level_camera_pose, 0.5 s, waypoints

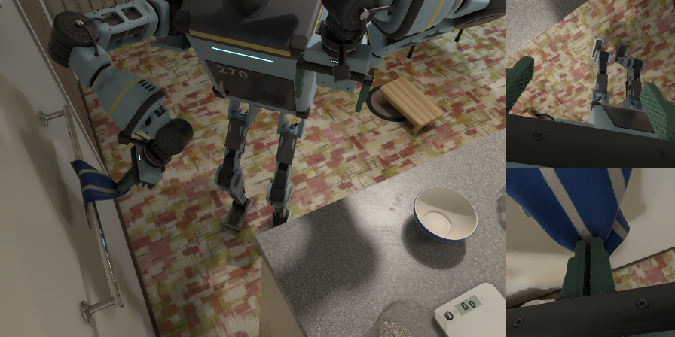R -329 832 553, -71 67 -20, -26 0 96, 3. L 149 553 575, 0 100 0, -94 0 34, 110. Camera 1819, 0 81 59, 100 0 0
R418708388429567480474500596003 L537638394500600500406500534110

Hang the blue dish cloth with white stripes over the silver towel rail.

R413711386429567480474500596004
